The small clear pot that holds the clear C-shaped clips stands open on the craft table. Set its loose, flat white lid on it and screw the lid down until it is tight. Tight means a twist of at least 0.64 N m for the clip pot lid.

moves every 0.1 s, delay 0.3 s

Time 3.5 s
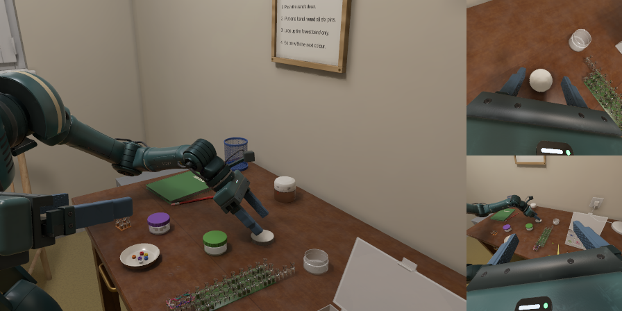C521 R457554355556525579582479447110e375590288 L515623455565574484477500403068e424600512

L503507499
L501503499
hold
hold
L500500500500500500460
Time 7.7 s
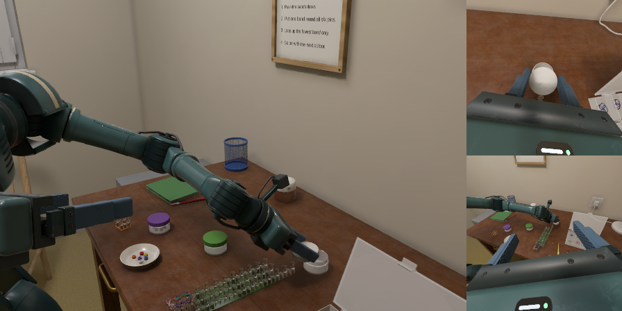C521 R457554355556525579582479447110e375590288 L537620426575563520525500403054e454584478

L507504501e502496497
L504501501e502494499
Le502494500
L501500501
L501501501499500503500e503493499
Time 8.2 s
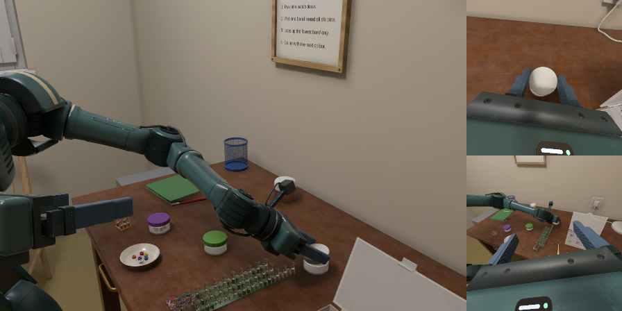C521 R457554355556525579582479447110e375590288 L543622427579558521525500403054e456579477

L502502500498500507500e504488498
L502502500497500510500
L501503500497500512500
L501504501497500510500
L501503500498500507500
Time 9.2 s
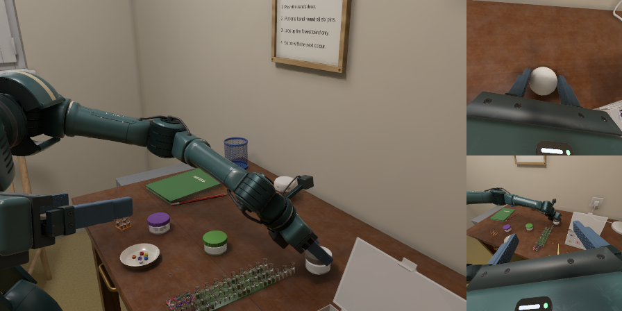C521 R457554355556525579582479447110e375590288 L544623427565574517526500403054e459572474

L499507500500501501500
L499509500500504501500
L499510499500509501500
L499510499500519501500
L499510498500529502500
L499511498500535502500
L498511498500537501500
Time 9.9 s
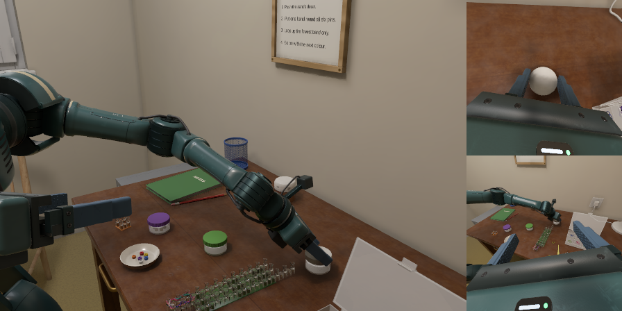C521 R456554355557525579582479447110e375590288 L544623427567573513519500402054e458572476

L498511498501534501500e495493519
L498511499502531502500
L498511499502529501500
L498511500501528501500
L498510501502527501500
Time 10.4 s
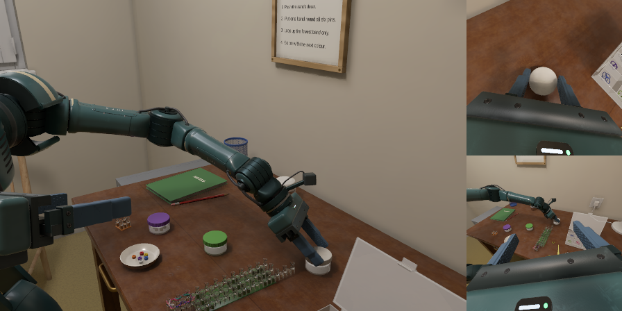C521 R456554355557525579582479447110e375590288 L544623426562573472459500409054e455570491

L498510501502526501500
L498510501502525500500
L498510501501520500500
L498510501501512501500
hold
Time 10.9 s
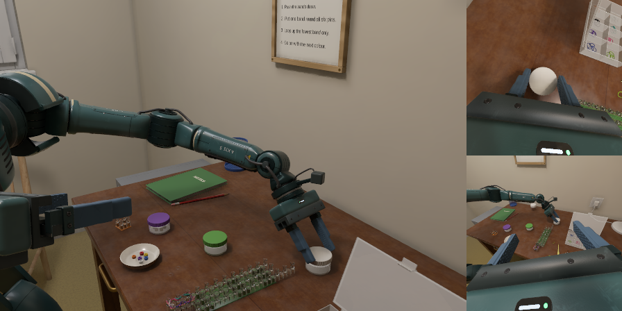C521 R456554355557525579582479447110e376590288 L543624425540574445419500441054e455572489

hold
R505506503499505501500 L498503501
R510513508498512501491 L498494501502499501500
R514520515497517500500e496496497 L496482500501498500500
R516524519498519499500 L494470498500497500500
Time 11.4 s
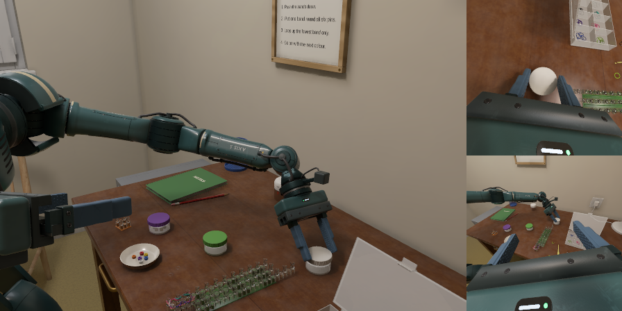C521 R456554355557525579582479447110e376590288 L543624425528573438409500458054e457573483

R518527522499520499492 L492468498500496500500
R523532529502519498500 L488466495500496500500
R529538539506516496500 L481462492500495500500
R533543547509510495492 L474463490500494501500
R537544553512502494500 L468468488500493501500
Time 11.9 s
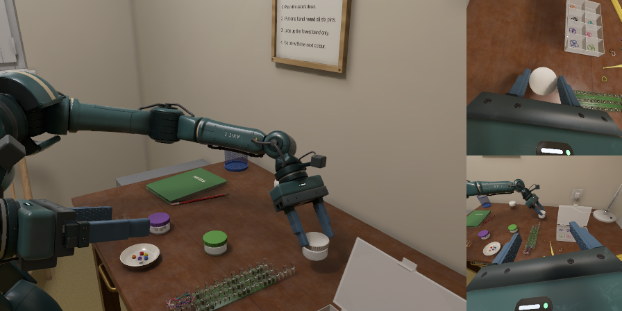C521 R464565364577528557563477426093e377593290 L540613424531574441411500454054e456568490

R540542556513496494497e503539567 L465474486500493501500
R542538556513493495500e508527565 L464481485500493501500
R542531551512492497500e519510549 L466487486500494500500
R538521540510494499500e526496529 L472493489500495500500
R530513527507497500500e525492517 L480496492500496501500
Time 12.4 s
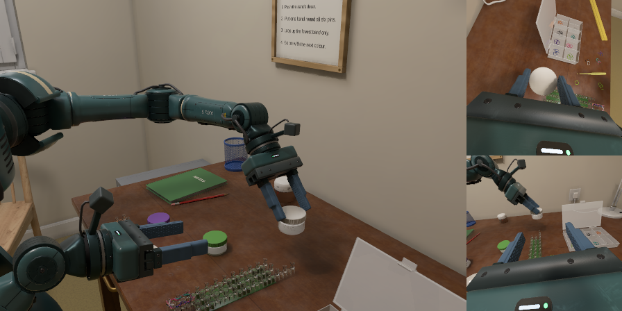C521 R483586389586511551552488415082e385618322 L526594418538574445417500444054e452558502

R518507515503499501500 L489499495
R509503506 L495500498500499500500
L498500499
hold
hold
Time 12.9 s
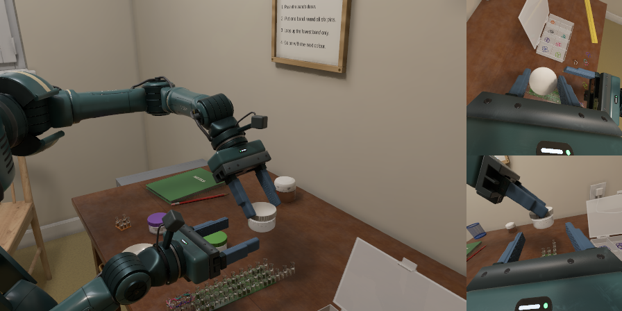C521 R501596408581500559559499419082e396619338 L512590413542574448423500437054e450555506

hold
hold
R504500503500500500496
R508500507500500500489
R513499512
R517499515500500500497
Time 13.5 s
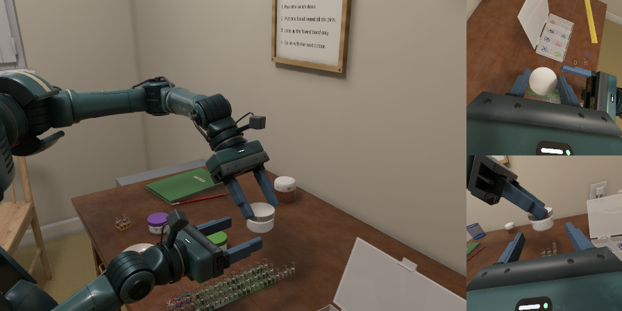C521 R502597409581500559559500419082e397618338 L512590413543574449423500436054e450555506

R519500515
R518500514
R513500510
R507500505
R503500502
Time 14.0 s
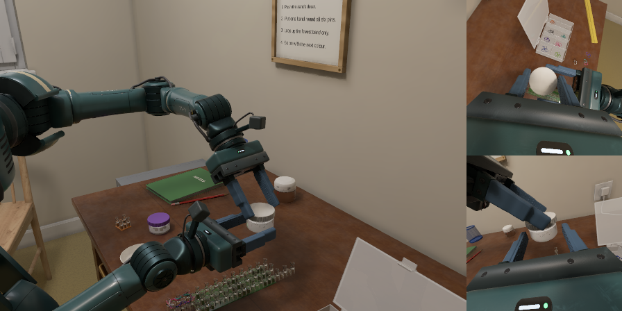C521 R511596416581500559559500419068e404615344 L512590413543574449423500436054e450555506

hold
hold
R500500500500500500460
R500500500500500500460
R500500500500500500460
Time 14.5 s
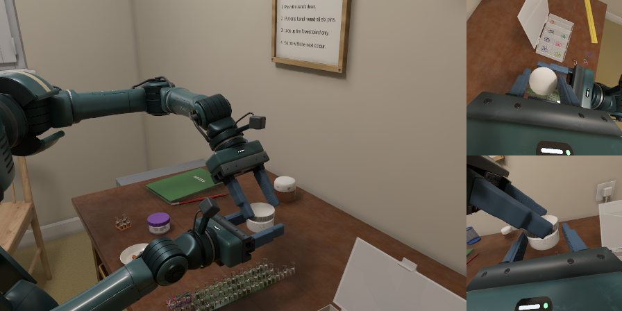C521 R514596418581500559559500419068e407612347 L512590413543574449423500436054e450555506

R500500500500500500460
R500500500500500500490
R500500500500500500490
R500500500500500500490
hold
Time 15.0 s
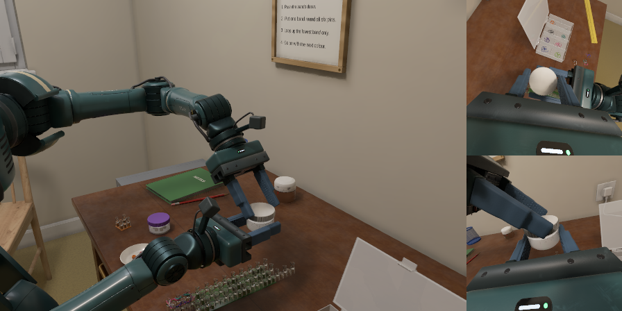C521 R514596418581500559559500419051e407612347 L512590413543574449423500436054e450555506

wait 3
L500500500500500500514
L500500500500500500511
hold
hold
L500500500502499502500
L500500501505496505500
L500500501509489509504
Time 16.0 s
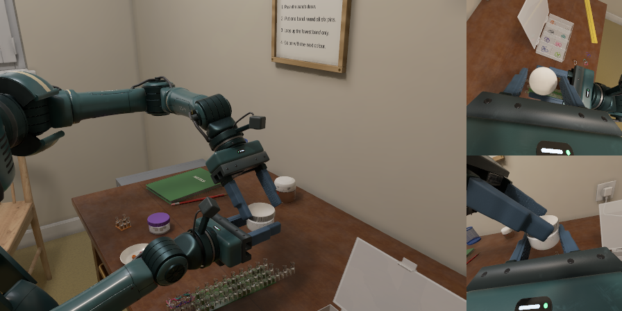C521 R514596418581500559559500419051e407612347 L512590413543574449423500436065e450555506

L500500502514480515500
L500499502516470521505
L499498503514462524500
L498498503510457525500
L497498502506456525500
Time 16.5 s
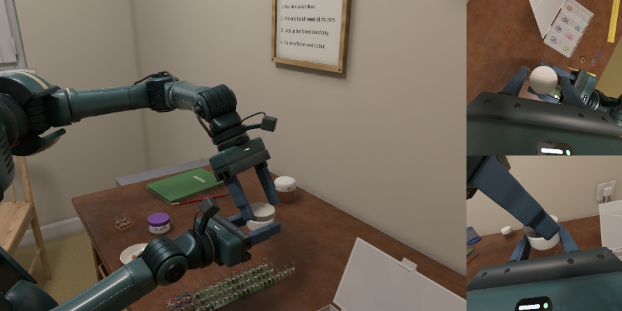C521 R514596418581500559559500419051e407612347 L512590414537589471440499420071e454551497

L497498501502456521503
L498498500500455513500
L499499500499455506500
L500500500499455502500
L501500500500455500500
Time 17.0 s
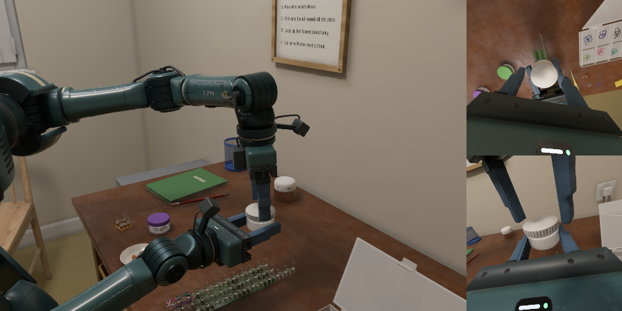C521 R514596418581500559559500419051e407612347 L511589415503600500518499402074e461544473

L501500500500455500500
L500500500500455500500
L500500500500455500500
L500500500500457500500
L500500500500460500500
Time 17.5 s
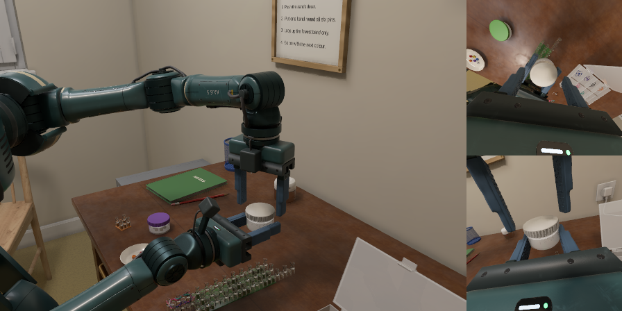C521 R514596418581500559559500419051e407612347 L511589414500600500587500450074e461544470

L500500500500469500500
L500500500500482500500e499495501
L500500500500492500500
L500500500500497500500
hold
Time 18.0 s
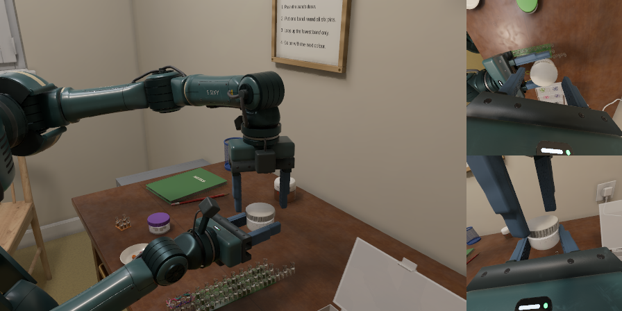C521 R514596418581500559559500419051e407612347 L511589414500600500598500517074e461544470

hold
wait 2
L499503500500500500492
L499505501500500500489
L500506501
L500506500
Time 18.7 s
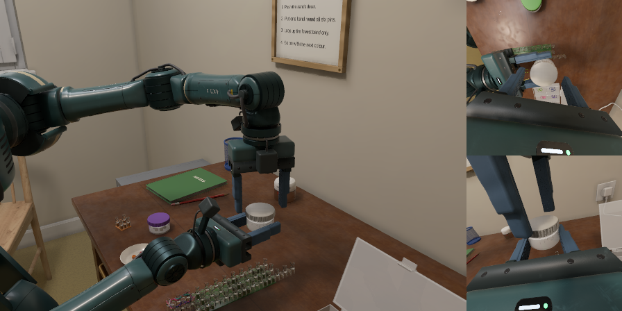C521 R514596418581500559559500419051e407612347 L511589414500600500598500522074e461543470

hold
hold
L500500500500500500460
L500500500500500500460
L500500500500500500460
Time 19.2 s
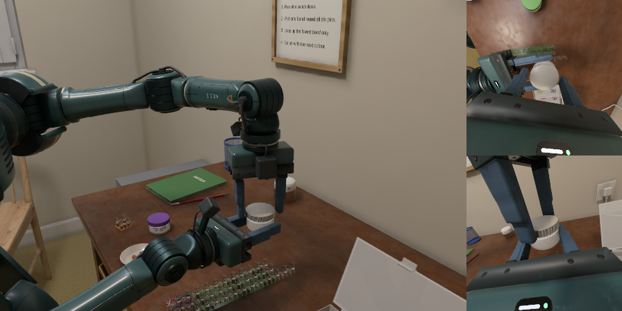C521 R514596418581500559559500419051e407612347 L510592415500600500598500522063e461544471

L500500500500500500490
L500500500500500500490
L500500500500500500490
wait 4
L500500500500514500500
L500500500500529500500
L500500500500540500500
L500500500500547500500
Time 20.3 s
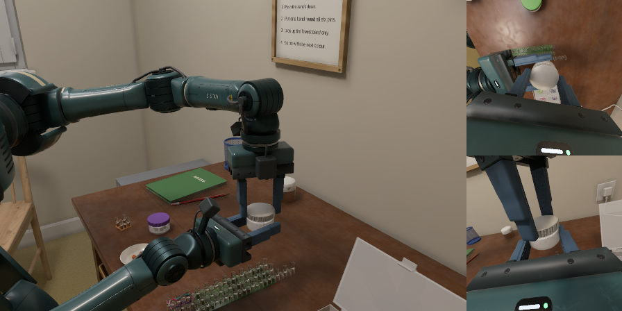C521 R514596418581500559559500419051e407612347 L510592415500600500598500522054e461544471

L500500500500549500500
L500500500500550499500
L500500500500551499500
L500500500500551499500
L500500500500551499500
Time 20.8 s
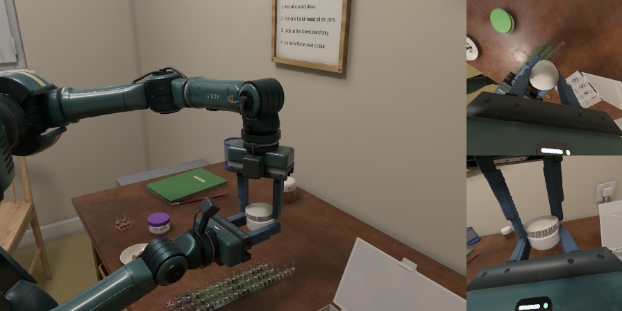C521 R514596418581500559559500419051e407612347 L510592415499600500586500449054e461545471

L500500500500551499500
L500500500500550500500
L500499500499551500500
L500499500499551500500
L500499500499551499500
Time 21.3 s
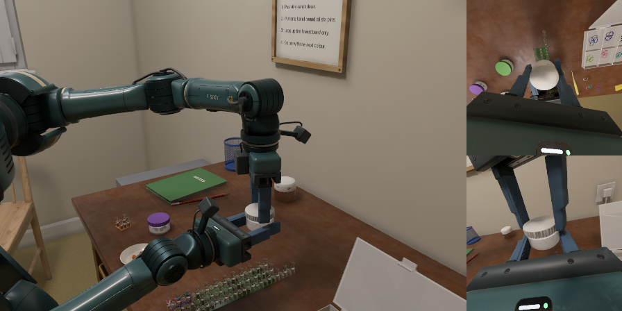C521 R514596418581500559559499419051e407613347 L510592415500600500507500400054e461545471

L500499500499551499500
L500499500500550500500
L500499500500550500500
R500501499 L500499500500551500500
L500499500500551500500
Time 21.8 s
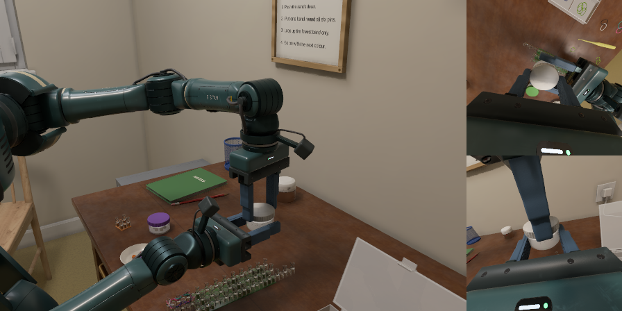C521 R514596418581500559559499419051e407612347 L510592415500600500422500438054e461546471

L500499500500551500500
L501499501499551500500
L501499501499549500500
L501499501500540499500
L500499500500530499500
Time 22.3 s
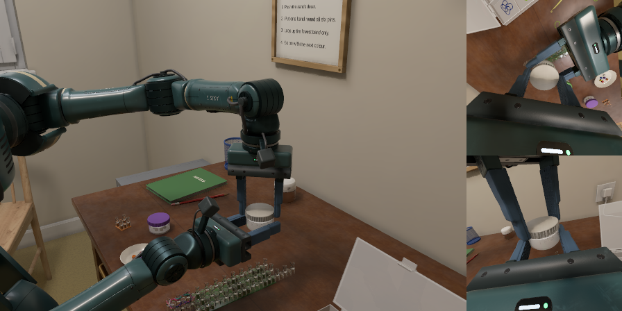C521 R514596418581500559559499419051e407612347 L510592414500600501404500528054e461546470

L500499500500521499500
L500499500499515500500
L501499500499514500500
L501499500499513499500
L500499500500513499500
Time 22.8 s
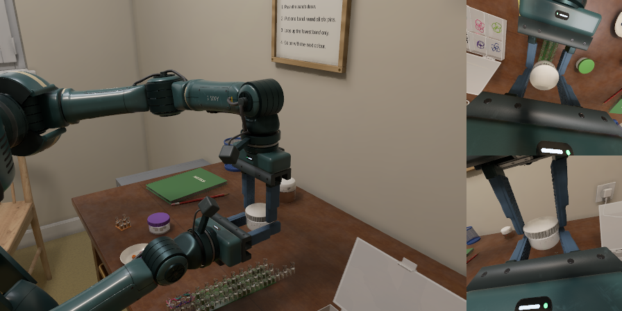C521 R514596418581500559559499419051e407612347 L510592415500600501443499582054e461546470

L500499500500513499500
L500499500499513499500
L500499501499513500500
L500499501499514500500
L500498500500514499500
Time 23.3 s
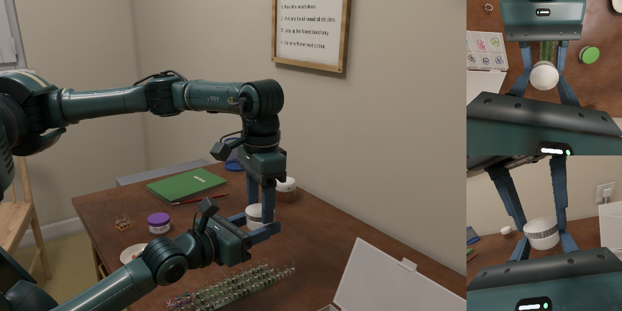C521 R514596418581500558558499419051e407613347 L510592414500600501466499594054e461546470

L500498500500511499500
L500499500500509500500
R500500500500500500500 L500500500500499500500
hold
hold
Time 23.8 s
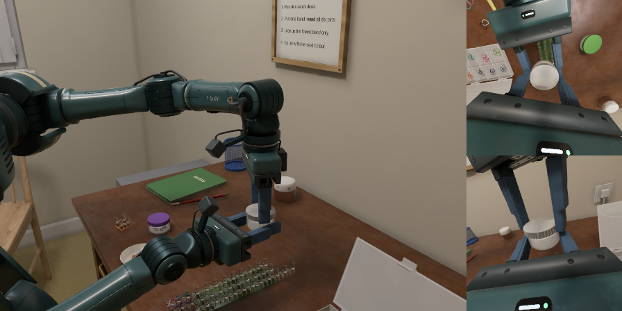C521 R514596418582500557557499418051e406613349 L510592414500600501485499599054e461546471

hold
hold
L500500500500499500518
hold
hold
hold
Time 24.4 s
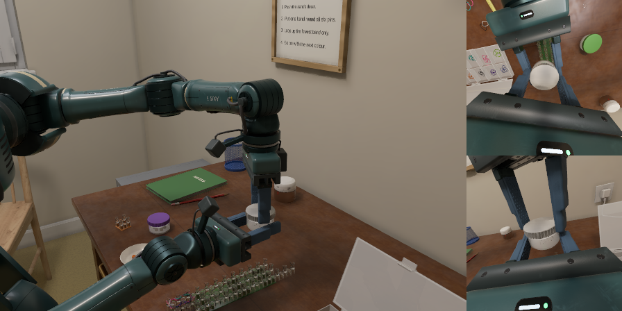C521 R514596418582500558558499418051e407613348 L510592414500600500485500599054e461547471

L500500500500499500500
L500500500500496500500
L500500500500490500500
L500500500500478500500
L500500500500465500500
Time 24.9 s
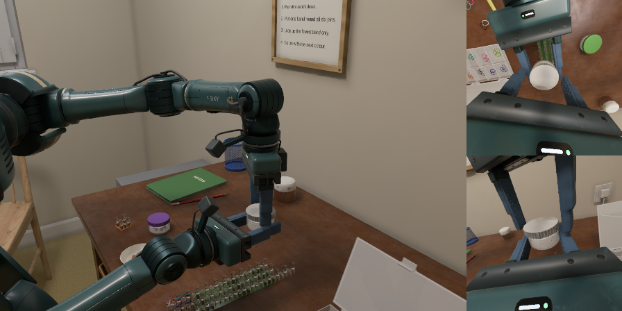C521 R514596418582500557557499418051e406613349 L510592414500600500484500599072e461547471

L500500500500456500500
L500500500500452500500
L500500500500451500500
L500500500499451500500
L500500498496450500500
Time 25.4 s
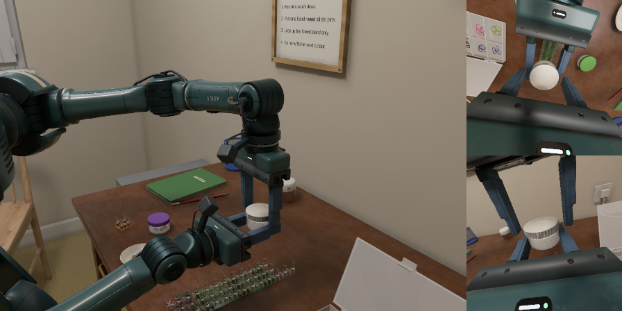C521 R514596418582500557557499418051e406613349 L510592415500600500438499579072e461547470

L500500496491450500500
L502500495482452498500
L504499495476454494500
L503498498475462490500
L501498500476471487500
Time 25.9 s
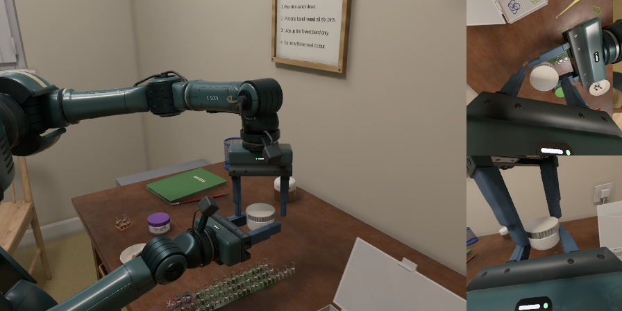C521 R514596418582500557557499418051e406613349 L510592414501600494400501497072e461548473

L501498501477482486500
L500498501480491486500
L499498501487497490500
L499499500493500494460
L500500499496500497460
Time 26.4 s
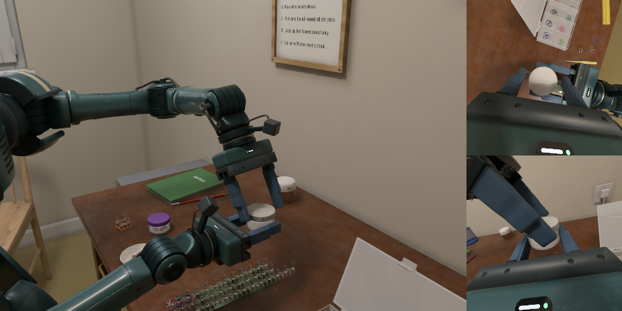C521 R514596418582500557557499418051e406613349 L512591413534585460422501438072e454556498

L500501500499500500460
L500500501500500500460
L499500499500500500490
L499500500500500500490
L500500500500500500490
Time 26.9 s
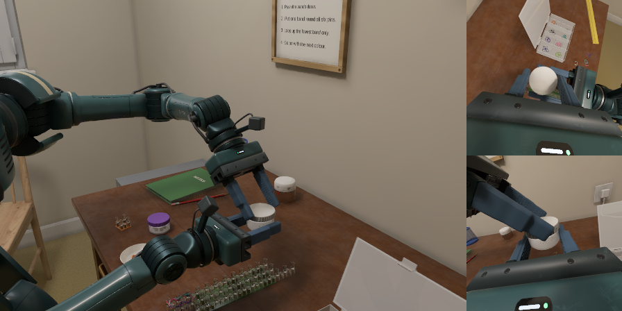C521 R514596418582500557557499418051e406613349 L512591413544574449424500435055e450559505

hold
hold
hold
hold
R500500500500500500524
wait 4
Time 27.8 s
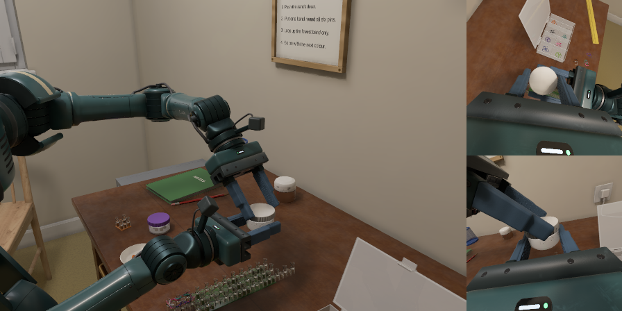C521 R514596418582500557557498418051e406613349 L512591413544574449424501435054e450559505

hold
R498500498
R493500495 L500500500500501500500
R485500489500500500505 L501500500
R476500482500500501500 L504500501500502500500
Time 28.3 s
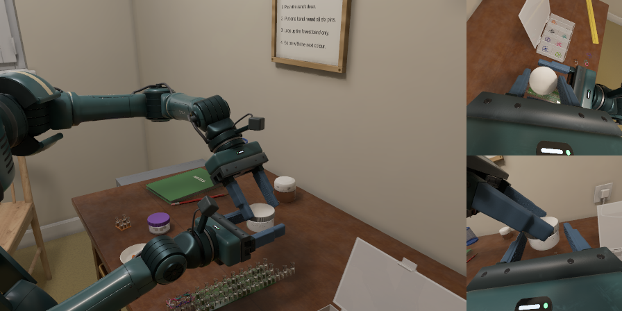C521 R514596418582500557557499418075e406613349 L512591413544574449424501435054e450559505

R473499476499500502505 L512501504
R474498475498500503500 L523503509500502500500
R478496474496500506503 L531508513500503500500
R480494472493500509500 L537514515500503500500
R484492471492500512500e501492474 L537520515500502500500
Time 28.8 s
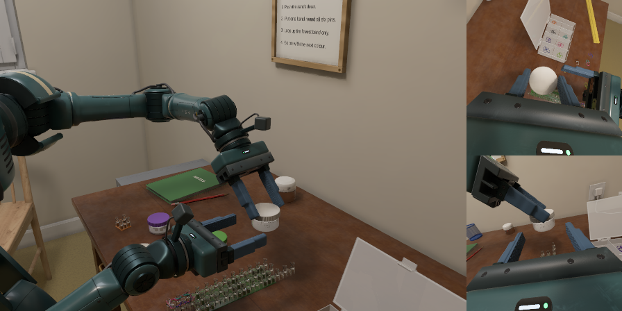C521 R503596409582502557557499418082e398619343 L516591414542574448422501437054e450560505

R488491471491500515500e511486473 L534525514500502500500
R492492475491501513500e514485479 L529529512500502499500
R495495484493500509500 L524531510500502499500
R498497492 L518532508500503500500
R500498498499500502500 L513533505500503500500
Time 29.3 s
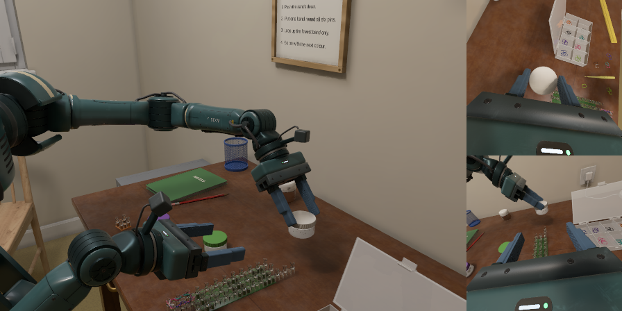C521 R493592393579527555557499418085e395617330 L534602422539575446419500441054e453564498

L509531503500502499500
L505527503
L503520501500501500500
R500500500 L501513500
L500509500
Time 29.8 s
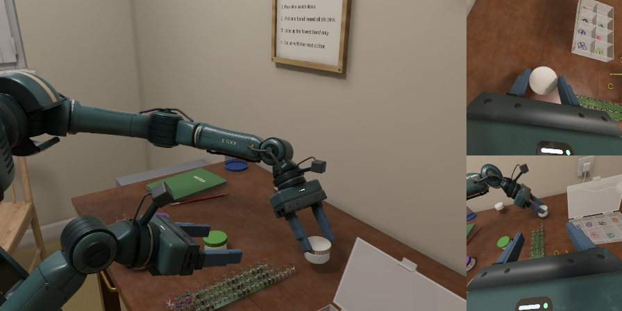C521 R493591391577534553557499418085e398614327 L542619425537574444416500445054e455572490

hold
L500501500
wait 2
L500501500500501500514
L500501500500501500509
hold
